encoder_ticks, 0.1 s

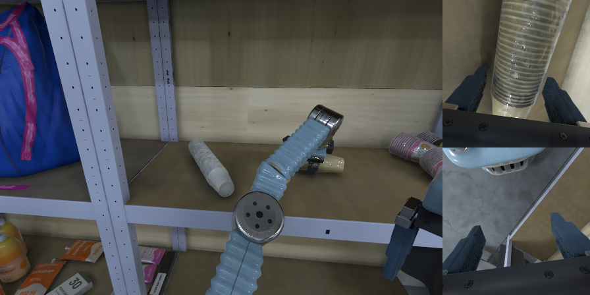R joints -78 26 -34 57 0 115 45, 309 48 145, 0 0 -100, 0 100 0, 94. L joints 16 45 52 29 -81 81 -61, 716 431 49, 55 35 -76, 64 41 65, 80. Torso joints 255. Camera 30 75 368, 58 73 -36, 78 -62 0
1159,2340,1664,2701,2047,3359,2563,94,2227,2555,2644,2383,1132,2967,1356,80,255

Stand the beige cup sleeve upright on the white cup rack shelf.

1159,2340,1664,2701,2047,3359,2563,94,2237,2556,2649,2389,1139,2957,1351,80,255
